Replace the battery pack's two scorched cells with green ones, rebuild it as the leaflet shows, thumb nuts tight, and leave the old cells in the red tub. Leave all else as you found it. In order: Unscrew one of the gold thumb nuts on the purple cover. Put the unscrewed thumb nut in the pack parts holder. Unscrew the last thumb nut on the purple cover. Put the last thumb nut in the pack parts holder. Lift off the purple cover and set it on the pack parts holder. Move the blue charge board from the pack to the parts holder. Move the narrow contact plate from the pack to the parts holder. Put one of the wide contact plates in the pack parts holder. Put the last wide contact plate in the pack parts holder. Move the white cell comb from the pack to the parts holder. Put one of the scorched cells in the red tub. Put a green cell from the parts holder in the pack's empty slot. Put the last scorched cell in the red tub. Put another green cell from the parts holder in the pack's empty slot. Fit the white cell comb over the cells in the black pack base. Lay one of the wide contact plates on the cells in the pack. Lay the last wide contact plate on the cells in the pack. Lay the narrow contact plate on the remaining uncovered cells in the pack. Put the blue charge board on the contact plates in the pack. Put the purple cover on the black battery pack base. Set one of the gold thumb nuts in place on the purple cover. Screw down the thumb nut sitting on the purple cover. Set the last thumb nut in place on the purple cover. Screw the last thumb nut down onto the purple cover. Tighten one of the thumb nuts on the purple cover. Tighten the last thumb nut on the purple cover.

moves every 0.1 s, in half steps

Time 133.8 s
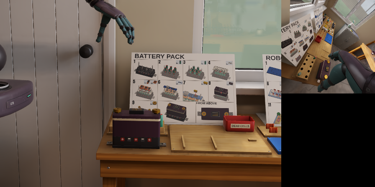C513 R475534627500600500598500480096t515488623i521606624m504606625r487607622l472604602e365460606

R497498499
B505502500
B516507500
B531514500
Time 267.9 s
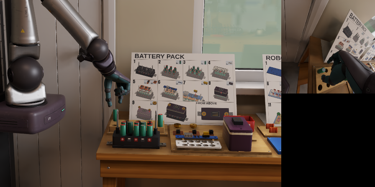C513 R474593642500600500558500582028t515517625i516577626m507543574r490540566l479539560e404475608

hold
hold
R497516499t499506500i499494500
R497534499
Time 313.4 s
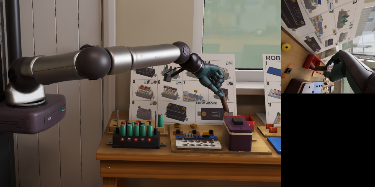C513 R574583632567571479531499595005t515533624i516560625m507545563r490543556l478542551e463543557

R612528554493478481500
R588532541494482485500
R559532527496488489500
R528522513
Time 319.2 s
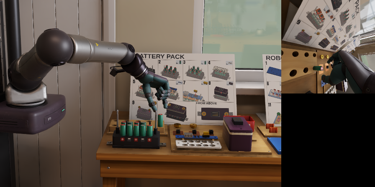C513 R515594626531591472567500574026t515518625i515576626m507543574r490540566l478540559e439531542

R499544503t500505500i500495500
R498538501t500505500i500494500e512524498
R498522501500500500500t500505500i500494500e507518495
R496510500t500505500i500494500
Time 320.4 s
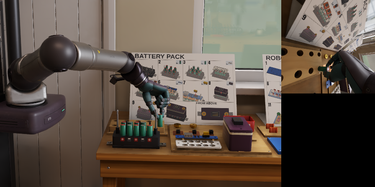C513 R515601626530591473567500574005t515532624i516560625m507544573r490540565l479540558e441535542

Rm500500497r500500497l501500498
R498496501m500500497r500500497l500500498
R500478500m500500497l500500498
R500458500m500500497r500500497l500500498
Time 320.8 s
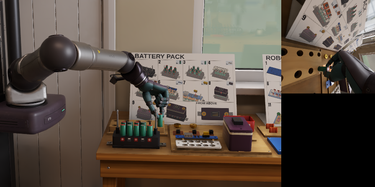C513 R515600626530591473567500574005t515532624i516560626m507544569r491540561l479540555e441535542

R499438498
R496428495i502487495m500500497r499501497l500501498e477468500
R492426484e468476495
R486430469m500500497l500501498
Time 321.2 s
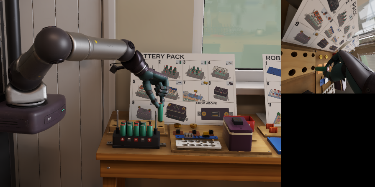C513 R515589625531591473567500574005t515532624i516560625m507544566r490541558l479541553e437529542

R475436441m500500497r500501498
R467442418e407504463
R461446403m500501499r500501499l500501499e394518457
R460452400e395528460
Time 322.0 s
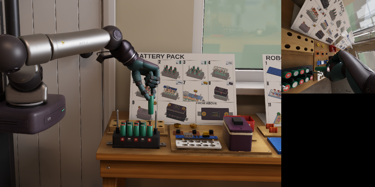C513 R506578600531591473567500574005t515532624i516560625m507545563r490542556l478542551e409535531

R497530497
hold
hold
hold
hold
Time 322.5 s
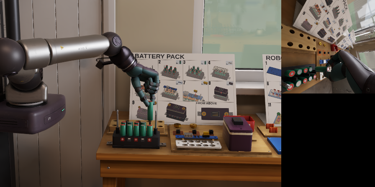C513 R506582599530591473567500574005t515532624i516560625m507545563r490542556l478542551e409537531

R501512502501500502500
R503526501501500504500
R503544501
R501550502
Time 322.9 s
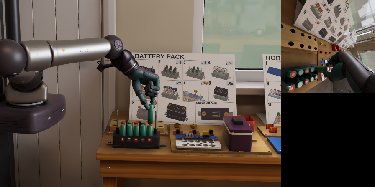C513 R506585599529592473567500574005t515532624i516560625m507545563r490542556l478542551e410538530

R498546501e507520497
R498532501e505520496
R498520501
R498512501
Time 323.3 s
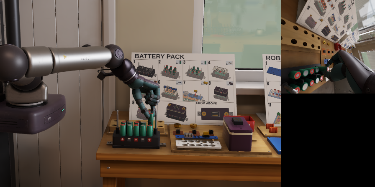C513 R506593599529592473567501574005t515532624i516560625m507545563r490542556l478542551e411541530

R499508503
R498506501
R498506501
hold
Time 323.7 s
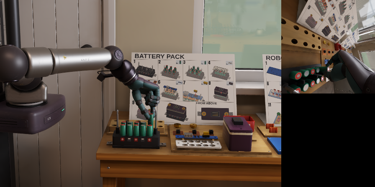C513 R506593600529592473567500574005t514532624i516560625m507545563r490542556l478542551e411541530

hold
R500498500
R500494500
R500492500
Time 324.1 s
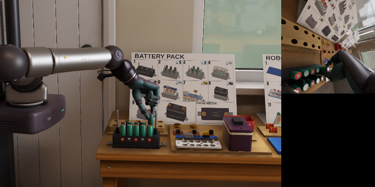C513 R506593599529592473567501574005t514532624i516560625m507545563r490542556l478542551e411541530

hold
Rt503513496i502488496r500501500
R498498501
hold
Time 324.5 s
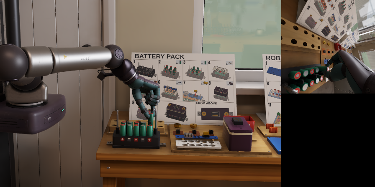C513 R506593599529592473567501574005t516532624i516560625m507545563r490543556l478542551e411540530

hold
R496500501
R494502502
R494504502
R496504501
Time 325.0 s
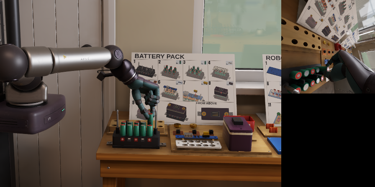C513 R506593600529592473567501574005t516532624i516560625m507545563r490543556l478542551e411540530

R498504501
R498506501
hold
hold
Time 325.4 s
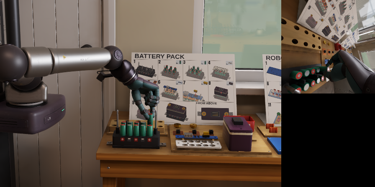C513 R506593600529592473567500574005t515532624i516560625m507545563r490543556l478542551e411541530

hold
R498498501
R498494501
R498492501
hold
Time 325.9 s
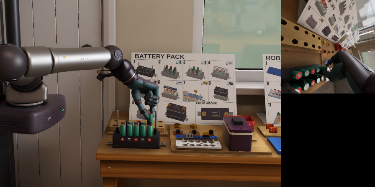C513 R506593600529592473567501574005t516532624i516560625m507545563r490543556l478542551e411540530

hold
hold
hold
R503500501
R506502500
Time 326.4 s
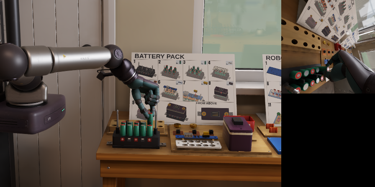C513 R506593600529592473567501574005t516532624i516560625m507545563r490543556l478542551e411540530

R506504500
R502506499
R498506501
R498506501
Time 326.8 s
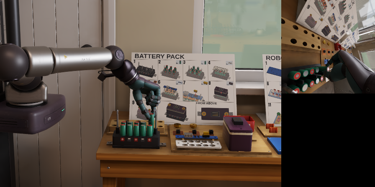C513 R507593599529592473567500574005t516532624i516560625m507545563r490543556l478542551e412540530

R498506501
hold
hold
R497490499e501502502
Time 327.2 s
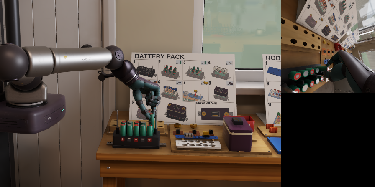C513 R507593600529592473567500574005t515532624i516560625m507545563r490543556l478542551e412540530

R497474499e496494501
R500458500e497488503
R498450501e498480507
R498452501e498482505
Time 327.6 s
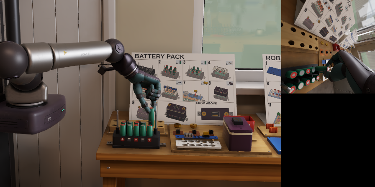C513 R507587599529592473567501574005t516532624i516560625m507545563r490543556l478542551e411539530

R498456501e498484505
R498470501
hold
hold
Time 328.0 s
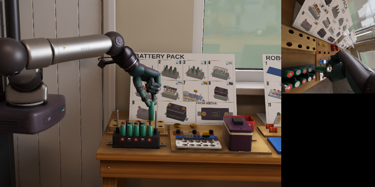C513 R507582599529592473567501574005t516532624i516560625m507545563r490543556l478542551e411537531

R498498501t500513496
hold
hold
hold
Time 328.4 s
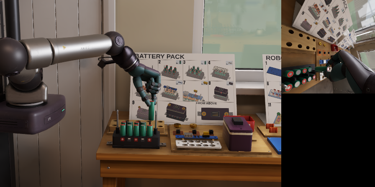C513 R507582599529592473567501574005t515532624i516560625m507545563r490543556l478542551e411536531

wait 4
R494512502498500501500
R493528503
R493544503497500499500
R494550502
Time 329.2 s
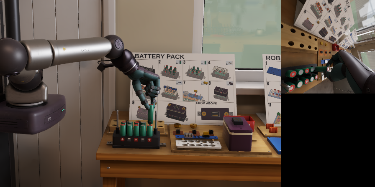C513 R506586599529592472567501574005t515532624i516560625m507545563r490543556l478542551e411537531

R496544501e505518496
R498532501e505518496
R498518501
R498512501
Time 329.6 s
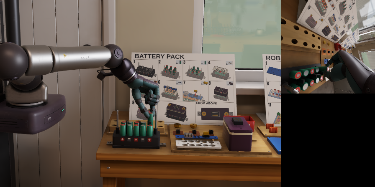C513 R506593599529592472567501574005t515532624i516560625m507545563r490543556l478542551e411540530

R498506501
R498506501
hold
Rt502513496
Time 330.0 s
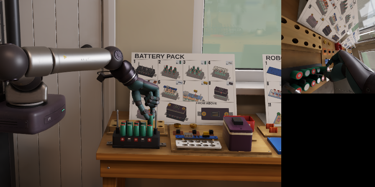C513 R506594599529592472567501574005t515532624i516560625m507545563r490543556l478542551e411540530

hold
hold
R498500501
R498506501
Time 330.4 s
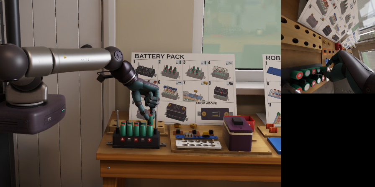C513 R506594599529592472567501574005t515532624i516560625m507545563r490543556l478542551e411540530

R499510503
R499512503
R499512503
R498514501
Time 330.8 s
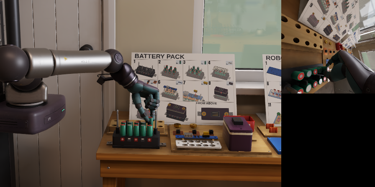C513 R506597600529592472567501574005t515532624i516560625m507545563r490543556l478542551e412541530

R498514501
R498514501
R498512501
R498512501
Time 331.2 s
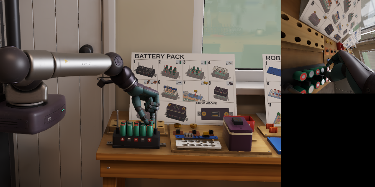C513 R506599600529592472567501574005t515532624i516560625m507545563r490543556l478542551e412542530

R498512501
R498512501
hold
Rt502511497i501490497
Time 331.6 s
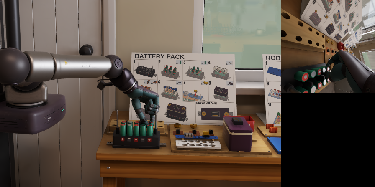C513 R506601600529591472567501574005t515532624i516560625m507545563r490543556l478542551e412543529

Rt503512496i502489496
Rt503513496i502488496
hold
R498502501t502508498i501493498
Rt500501500i500499500
R498504501t500498500i500502500
Rt500496500i499504500
R500496500i500503500e503502501
R498482501e498496501
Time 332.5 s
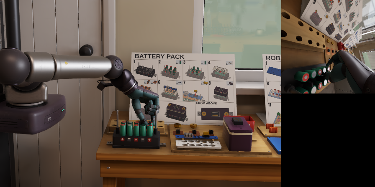C513 R506601600529592472567501574010t514530624i515564625m507545563r490543556l478542551e412543529

R498470501t501498500e496492501
R498464501
R498468501i500501500m500498503r500500503l500498504
Rm500497505r500499504l500499503
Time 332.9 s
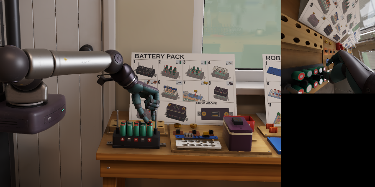C513 R506596600529591472567501574012t515528624i516564625m507544564r490543557l478541552e412541530

Rm499499507r500498507l501498505
Rl500500503
Ri499501500m500500503r500501503l500500503
Rm500500502r500500502l500500502
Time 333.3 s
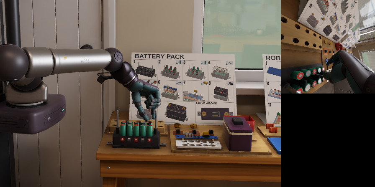C513 R506595600529592472567501574012t515528624i515566626m506543571r490542564l478540557e412540530

Ri500501500m500500502
Rt500493502i501509502m499500510
Rt500479503i502522502m499506528
Rt500468500i505531500m498532547r500500501l501500501
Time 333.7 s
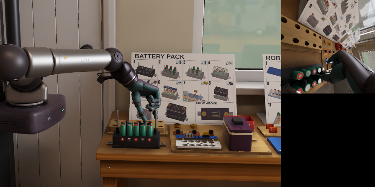C513 R506595600529591472567501574035t514514627i516583628m507545593r490541565l478540558e412540530

R498498501t501469497i506529497m497554541
Ri506517496m499552522
Rm504534504l500499501
Rt500497499
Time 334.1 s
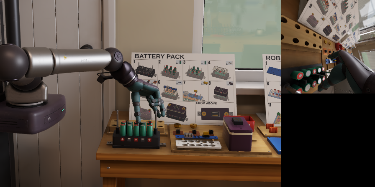C513 R506595600529592472567501574096t515489623i523602625m505603626r490541566l479539559e411540530

hold
Ri501504499m501502500
hold
hold
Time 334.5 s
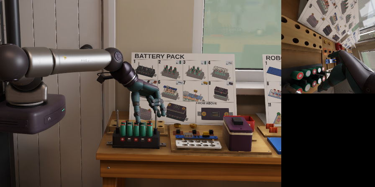C513 R506595600529592472567501574096t515488623i524604625m506606625r490541566l479539560e411540530

R500478500t500506501i500497500m500496500
R502458499501500502500t500516501i500488501m500488500
R517450494501494504500i500489500m500488500e508492503
R531464486504486509500t500506500i500493499m500489500e523516500
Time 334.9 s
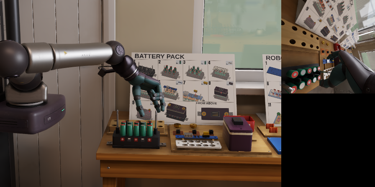C513 R507589599528592473566502575076t515503624i523592626m506595625r490541566l479539560e411538530

R550490479506476515500t500502500i500499499m500495500
R560510473507468519500i500498500m500497500
R568526470510464520500
R572532469510462520500m500499500e578570509
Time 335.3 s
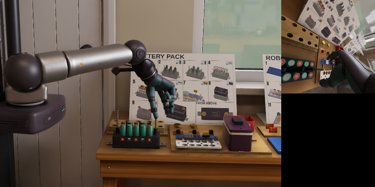C513 R518591594522596482550505586072t515503624i523590626m506591625r490541566l479539560e420546530

R572534471510462520500e585568517
R572534471510462520500e592556527
R574534470510464520500e595544537
R574534470510464520500e599538546
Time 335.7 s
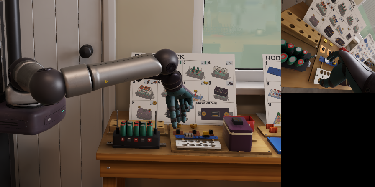C513 R530597589513599492529504595072t515503624i523590626m506590625r490541566l479539560e435556534

R574534470508464521500e610532559
R572534471508464521500e612526569
R563530474506468517500
R549526482505476513500
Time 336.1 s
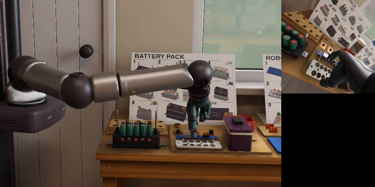C513 R542603585502600499509501600072t515503624i523590626m506590625r490541566l479539560e454561545

R528512489503486507500
R513504495
hold
hold
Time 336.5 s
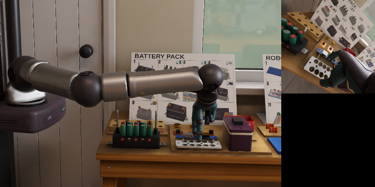C513 R545604584500600500504500600072t515503624i523590626m506590625r490541566l479539560e460561551

hold
R497518499
R497534499500498500500
R497544499
R498538501
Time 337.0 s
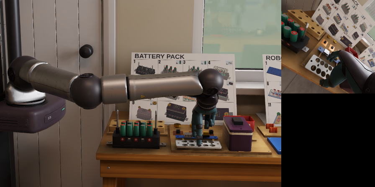C513 R545609583500600500504500600072t515503624i523590626m506590625r490541566l479539560e460563551

R498526501
hold
hold
hold
Rt500506500i500496500m500495500
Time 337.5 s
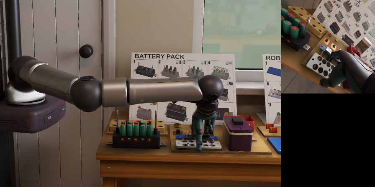C513 R545612583500600500504500600072t515503624i523590626m506590625r490541566l479539560e460565551

hold
Ri500496500m500495500
Rt499505500i500496500m500495500
Rt499505500i500496500m500495500
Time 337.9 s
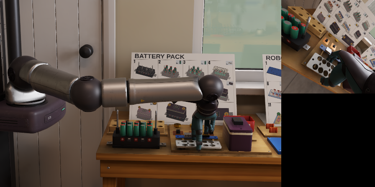C513 R545612583500600500504500600060t515510624i523585626m506584625r490541566l479539560e460565551

Rt500505500i500496500m500495500
Rt500499500i500495500m500501500
Rt500501500i501500500m500499500
Rt501511499i500497500m500495499r500500499l500500499
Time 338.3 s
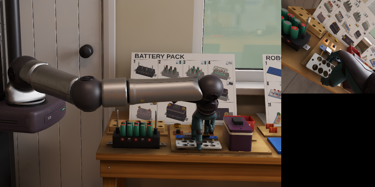C513 R545612583500600500504500600057t515510624i524582626m506582625r490541566l479539560e460565551

Rt501522497i499492499m500490498r500500497l501500497
R498494501t502527495i499487498m500487497
R498474501r500500497l501501497
R494448502t502527495i499486498m499485497r500500497l501501497e499480498
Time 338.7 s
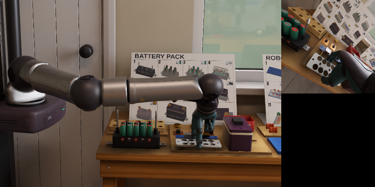C513 R545610583500600500504500600053t515513624i524581625m507582625r490541562l479539556e460564551

R482420504e490468491
R464404507r500500497l500500498e480462480
R447394512e465456470
R431394515r500501497l500500498e454456464
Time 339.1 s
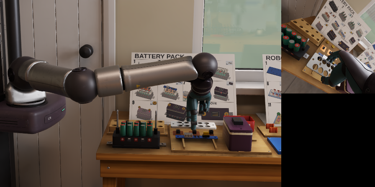C513 R540596585500600500504500600053t515513624i524581625m506581625r490541559l479540554e456558547

R418404520e437460458
R404418523e432466455
R390442525m500486497r499501498l500501499e420480451
R380460528e411490450
